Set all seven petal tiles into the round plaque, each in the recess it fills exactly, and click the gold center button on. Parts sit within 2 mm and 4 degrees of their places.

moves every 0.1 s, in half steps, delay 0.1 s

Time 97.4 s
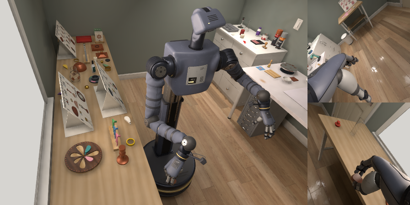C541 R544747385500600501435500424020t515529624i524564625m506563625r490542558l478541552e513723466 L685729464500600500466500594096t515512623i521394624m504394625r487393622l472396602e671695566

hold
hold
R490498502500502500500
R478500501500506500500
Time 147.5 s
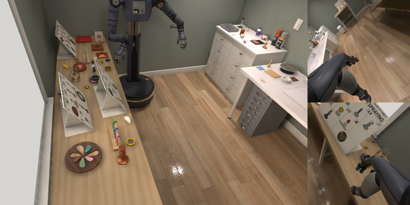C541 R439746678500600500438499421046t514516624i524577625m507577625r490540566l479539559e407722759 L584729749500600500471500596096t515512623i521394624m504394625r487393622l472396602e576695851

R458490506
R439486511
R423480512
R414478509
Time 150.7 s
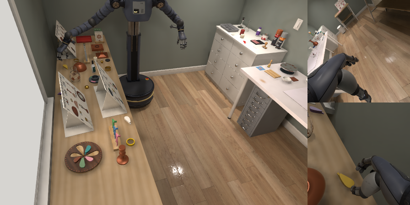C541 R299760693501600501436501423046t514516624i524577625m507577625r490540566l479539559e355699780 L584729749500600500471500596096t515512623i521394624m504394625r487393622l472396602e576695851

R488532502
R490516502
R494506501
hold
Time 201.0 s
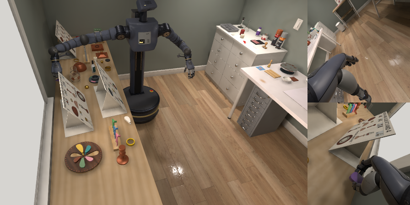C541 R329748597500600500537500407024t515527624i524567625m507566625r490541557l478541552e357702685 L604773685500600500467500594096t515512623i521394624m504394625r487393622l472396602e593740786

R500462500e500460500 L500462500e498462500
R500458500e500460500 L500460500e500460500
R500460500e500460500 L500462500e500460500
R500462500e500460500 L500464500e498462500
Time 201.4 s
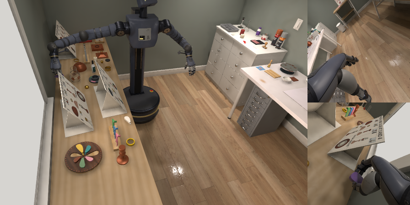C541 R329739597500600500537500407024t515527624i524567625m507566625r490541557l478541552e357693685 L604764685500600500467500594096t515512623i521394624m504394625r487393622l472396602e593731786

R500460500e500460500 L500460500e498460500
R502456500e500458500 L500456500e500458500
R502458500e500458500 L502460500e500458500
R500460500e500458500 L502460500e500458500
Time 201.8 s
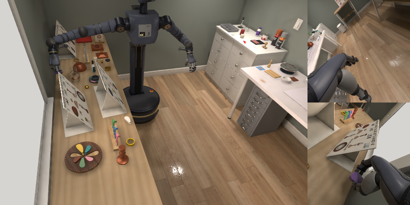C541 R329730597500600500537500407024t515527624i524567625m507566625r490541557l478541552e357684685 L604755684500600500467500594096t515512623i521394624m504394625r487393622l472396602e593722786

R500458500e500458500 L500460500e500458500
R500458500e500460500 L500460500e500458500
R500456502e500458500 L500458502e500458500
R500456502e500458500 L500456502e500458500
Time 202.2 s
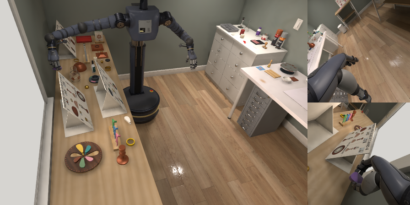C541 R329721597500600500537500407024t515527624i524567625m507566625r490541557l478541552e357675685 L604746684500600500467500594096t515512623i521394624m504394625r487393622l472396602e593713786

R500458500e500458500 L500458500e500460500
R500460500e500460500 L500460500e500460500
R500462500e500460500 L500462500e500460500
R500462500e500460500 L500462500e498460500
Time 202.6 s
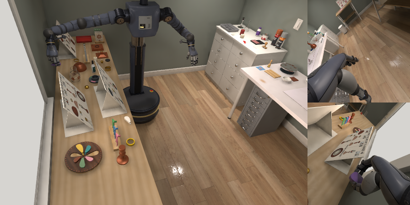C541 R329712597499600500537500407024t515527624i524567625m507566625r490541557l478541552e357665685 L604737685500600500467500594096t515512623i521394624m504394625r487393622l472396602e593704786

R500466500e500460500 L500466500e496460501
R500474500e500466500 L500474500e496466501
R500484502 L500486502
hold
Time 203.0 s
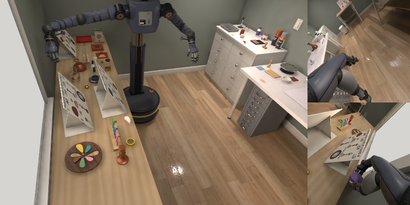C541 R329705597499600500537500407024t515527624i524567625m507566625r490541557l478541552e357657685 L604730684500600500467500595096t515512623i521394624m504394625r487393622l472396602e592696786

L500498500
hold
hold
hold
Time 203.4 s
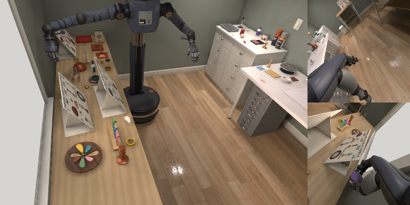C541 R329704597500600500537500407024t515527624i524567625m507566625r490541557l478541552e357657685 L604729685500600500467500594096t515512623i521394624m504394625r487393622l472396602e592695786

R503498504500504500500
R506500509500508500500
R506502519500512500500
R506502531500518500500
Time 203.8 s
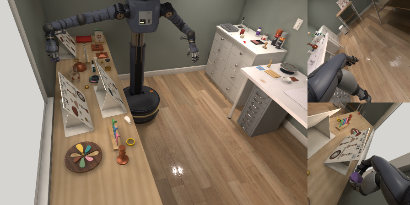C541 R329704598500600500533500406024t515527624i524567625m507566625r490541557l478541552e357659687 L604729684500600500467500594096t515512623i521394624m504394625r487393622l472396602e592695786

R509504543500526500500e499540564
R510504551500530500500
R514504556500532500500
R514506558500534498500
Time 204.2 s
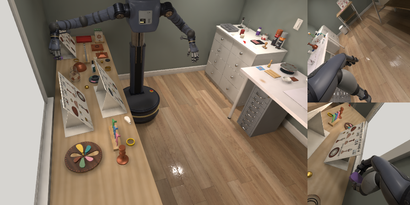C541 R331705608499600500514500401024t515527624i524567625m507566625r490541557l478541552e357668700 L604729685500600500467500594096t515512623i521394624m504394625r487393622l472396602e592694787

R514508556500534498500
R514512556502534500500t501507499i500495499r500501500
R518512556502534500500
R523512554500532500500
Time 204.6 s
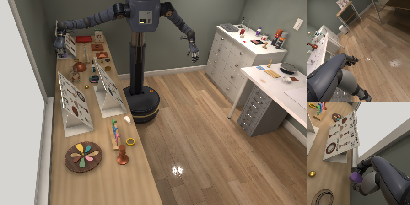C541 R334707621500600500487500401024t515527624i524567625m507566625r490542557l478541552e360676716 L604729685500600500467500594096t515512623i521394624m504394625r487393622l472396602e592694787

R528518556500532500500
R533522552500534500500
R541526549502534500500e527522554
R547530548502532498500
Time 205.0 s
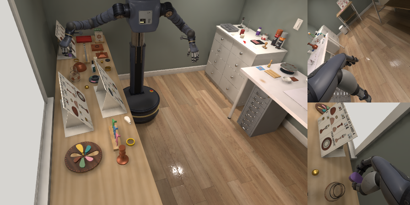C541 R341712633499600500462499407024t515527625i524567625m507566625r490542557l478541552e366683729 L604729685500600500467500594096t515512623i521394624m504394625r487393622l472396602e592694787

R550536545502532498500
R554538544502534500500
R554536544500534500500
R554536546500532500500
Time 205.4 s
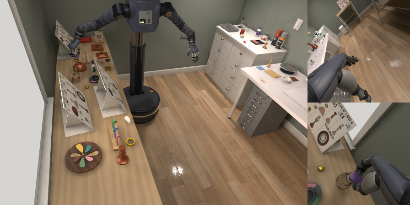C541 R352719643500600500440500420024t515527625i524567625m507566625r490542557l478541552e373689739 L604729685500600500467500594096t515512623i521394624m504394625r487393622l472396602e592694787

R556536544502532500500
R557536541502534500500e543532522
R561534537500534500500
R564534532500532500500
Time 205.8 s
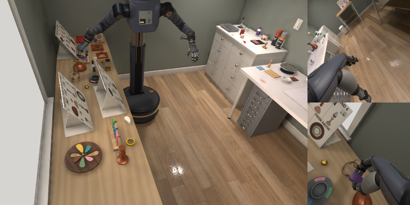C541 R365727652500600500422500438024t515527625i524567625m507566625r490542557l478541552e384697746 L604729685500600500467500594096t515512623i521394624m504394625r487393622l472396602e592695787

R569534527502524500500
R574536522502516498500
R580536514502512498500i499496499m499497499e544526503
R585534505500510500500e535524493
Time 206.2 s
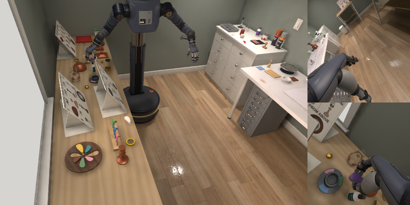C541 R381735658500600500412500452024t515527625i524567625m507566625r490542557l478541552e396704749 L604729685500600500467500594096t515512623i521394624m504394625r487393622l472396602e592695787

R586530499500508500500e513516485
R583530497502508500500e514518479
R583530497502508500500e526526476
R585530495500508498500e518526468 L500500500
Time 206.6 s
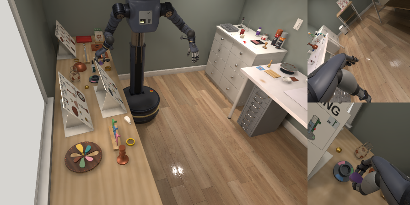C541 R399742658500600500409500458024t515527625i524567625m506566625r490542557l478541552e401709746 L604729685500600500467500594096t515512623i521394624m504394625r487393622l472396602e592695787

R584528491500508498500e521530461
R585526485502506500500
R582520473502502500500
R577514460500496498500
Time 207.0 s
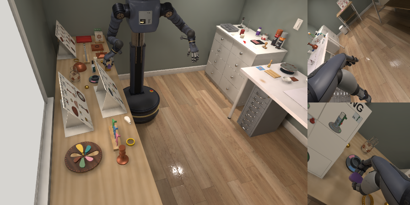C541 R418748655500600500407500463024t515527625i524567625m506566625r490542557l478541552e408716738 L604729685500600500467500594096t515512623i521394624m504394625r487393622l472396602e592695786

R575508448500486498500
R573504438500480500500e530522428
R566496431500480500500
R559492429500480498500
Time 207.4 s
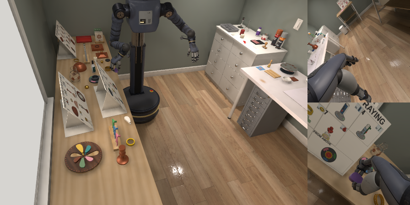C541 R435749643499600500411500454024t515527625i524567625m506566625r490542557l478541552e417722725 L604729685500600500467500594096t515512623i521394624m504394625r487393622l472396602e592695786

R559492429500480498500m500498500e527510425
R557494429500480500500
R557494431500480500500
R560492433500480498500
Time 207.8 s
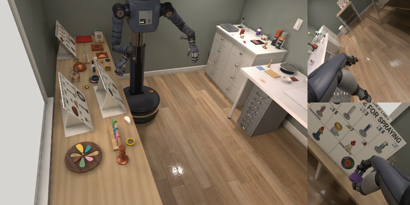C541 R447748627499600500419500441025t515527625i524567625m506566625r490542557l478541552e424725708 L604729685500600500467500594096t515512623i521394624m504394625r487393622l472396602e592695786

R554492436500482498500
R549494441500482498500
R539494453500486500500e515492456
R528494466498490500500
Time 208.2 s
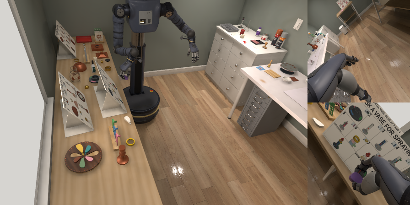C541 R459747614500600501428501430024t515527625i524567625m506566625r490542557l478541552e432724695 L604729684500600500467500594096t515512623i521394624m504394625r487393622l472396602e592695787

R518494476498494498500
R511496485500496498500
R505498493
hold
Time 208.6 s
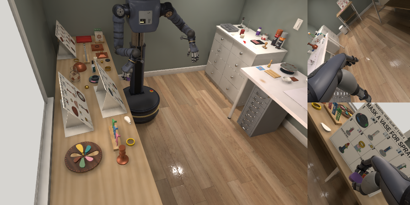C541 R463746609500600501431501427024t515527625i524567625m506566625r490542557l478541552e434723689 L604729685500600500467500594096t515512623i521394624m504394625r487393622l472396602e592695787

hold
hold
B501500500
B504500500
B509500500
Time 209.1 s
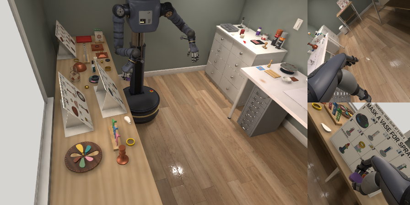C541 R463746609500600500431500427024t515527625i524567625m506566625r490542557l478541552e434723689 L604729684500600500467500594096t515512623i521394624m504394625r487393622l472396602e592695786

B514500500
B518500500
B523500500
B527500500
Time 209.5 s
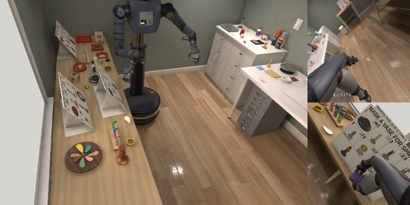C541 R465746604500600500431500427024t515527625i524567625m506566625r490542557l478541552e436723684 L606729679500600500467500595096t515512623i521394624m504394625r487393622l472396602e594695781

Rt500507498 B531500501
B536500501
B540500500
B544500500
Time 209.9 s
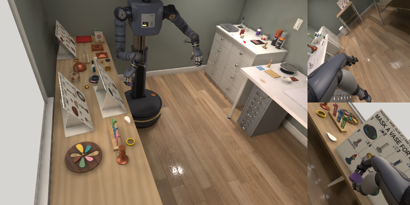C541 R470745589500600500431500427024t515527624i524567625m506566625r490542557l478541552e440723671 L611729664500600500467500595096t515512623i521394624m504394625r487393622l472396602e598695768

B547500500
B551500500
B554500500
B557500500
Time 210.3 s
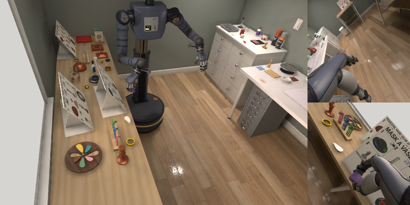C541 R477746568500600500431500427024t515527624i524567625m506566625r490542557l478541552e447723651 L618729644500600500467500595096t515512623i521394624m504394625r487393622l472396602e605695749

B560500500
B563500500
B566500500
B568500500
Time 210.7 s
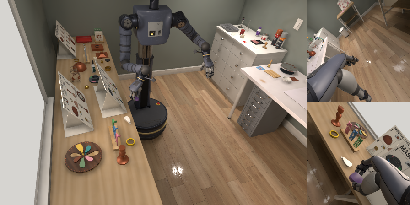C541 R486746543500600500431500427024t515527624i524567625m506566625r490542557l478541552e456723626 L627729618500600500467500595096t515512623i521394624m504394625r487393622l472396602e614695724

B569500500
B570500500
B572500500
B573500500
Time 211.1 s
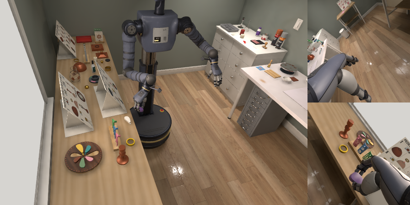C541 R496746514500600500431500427024t515527624i524567625m506566625r490542557l478541552e465723597 L637729589500600500467500595096t515512623i521394624m504394625r487393622l472396602e623695695

B574500500
B574500500
B574500500
B574500500
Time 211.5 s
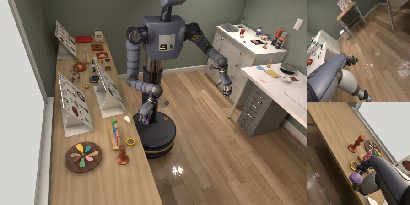C541 R505746486500600500431500427024t515527624i524567625m506566625r490542557l478541552e476723566 L646729562500600500467500595096t515512623i521394624m504394625r487393622l472396602e634695664

B574500500
B573500500
B572500500
B570500500
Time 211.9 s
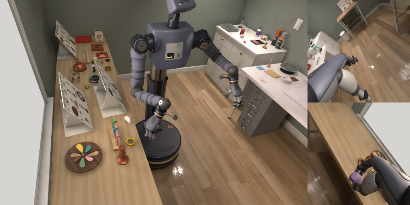C541 R517746452500600500431501427024t515527624i524567625m506566625r490542557l478541552e487723536 L658729527500600500467500595096t515512623i521394624m504394625r487393622l472396602e645695633

B568500500
B567500500
B565500500
B562500500
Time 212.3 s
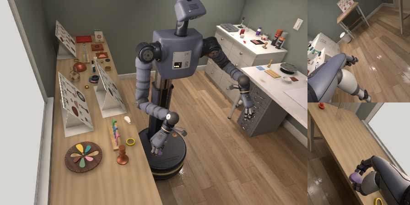C541 R527746423500600500431500427024t515527624i524567625m506566625r490542557l478541552e497723507 L668729499500600500467500595096t515512623i521394624m504394625r487393622l472396602e655695604

B559500500
Rm500497499 B556500500
B553500500
B550500500
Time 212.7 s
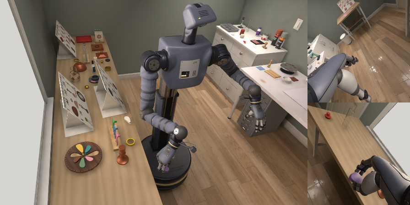C541 R535746399500600501431501427024t515527624i524567625m506566625r490542557l478541552e505723482 L677729474500600500467500595096t515512623i521394624m504394625r487393622l472396602e663695579

B546500500
B542500500
B538500500
B535500500
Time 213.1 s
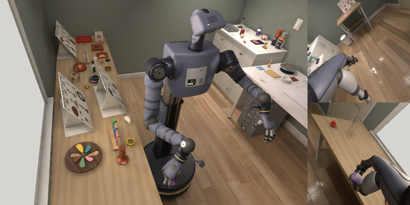C541 R541746382500600501431501427024t515527624i524567625m506566625r490542557l478541552e512723462 L682729457500600500467500595096t515512623i521394624m504394625r487393622l472396602e670695560

B530500500
B526500500
B521500500
B517500500
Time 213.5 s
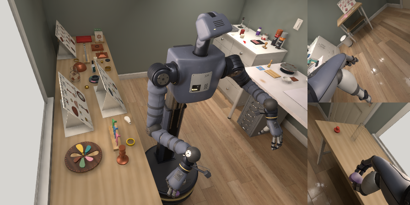C541 R546746368500600501431501427024t515527624i524567625m506566625r490542557l478541552e517723449 L687729443500600500467500595096t515512623i521394624m504394625r487393622l472396602e675695547

B512500500
B507500500
hold
hold
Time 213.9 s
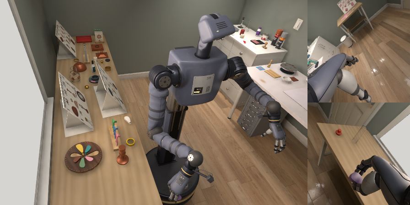C541 R548746364500600501431501427024t515527624i524567625m506566625r490542557l478541552e518723444 L689729439500600500467500595096t515512623i521394624m504394625r487393622l472396602e676695541

hold
hold
hold
R490502502500504500500
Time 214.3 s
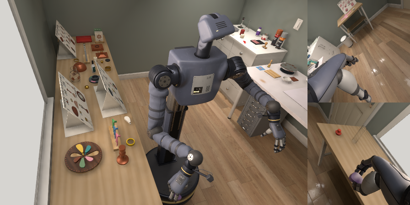C541 R547746364500600500431500427024t515527624i524567625m506566625r490542557l478541552e518723444 L689729439500600500467500595096t515512623i521394624m504394625r487393622l472396602e676695541

R476502505500508500500
R455504511500514500500
R436506515500520500500
R422506516500524500500
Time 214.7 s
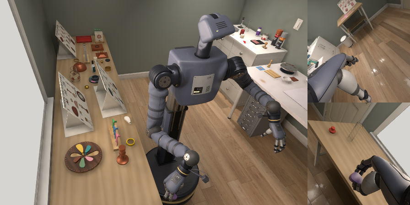C541 R540747366500600500426501433024t515527624i524567625m506566625r490542557l478541552e517723446 L689729439500600500467500595096t515512623i521394624m504394625r487393622l472396602e676695541

R415504515500528500500
R411504516500530500500
R412504518500530502500e467500517
R412504520500528502500
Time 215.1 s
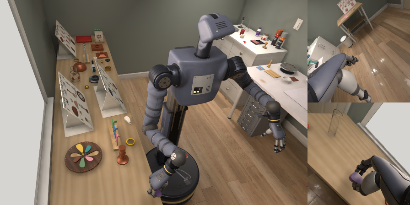C541 R521748369501600500413501450024t515527624i524567625m506566625r490542557l478541552e511724451 L689729439500600500467500595096t515512623i521394624m504394625r487393622l472396602e676695541

R410504519500528500500
R408506519500530500500
R408504517500530502500
R409504517502530502500
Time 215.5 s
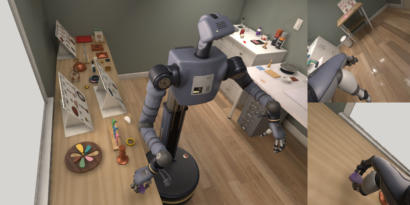C541 R501749373501600500404501471024t515527624i524567625m506566625r490542557l478541552e504723455 L689729439500600500467500595096t515512623i521394624m504394625r487393622l472396602e676695541

R410506519502530502500e475494507
R411506522500530502500
R409504525500530500500
R411504526500532500500
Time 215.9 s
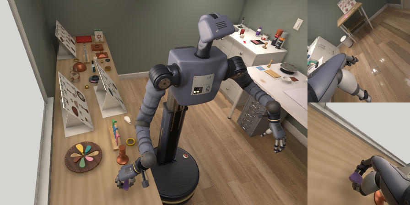C541 R484750377500600501400500491024t515527624i524567625m506566625r490542557l478541552e499722457 L689729439500600500467500595096t515512623i521394624m504394625r487393622l472396602e676694541

R414506528500534502500
R416508529500534502500e480496502
R419506533500534502500
R423508534500534500500t501507499i499495499m501496498
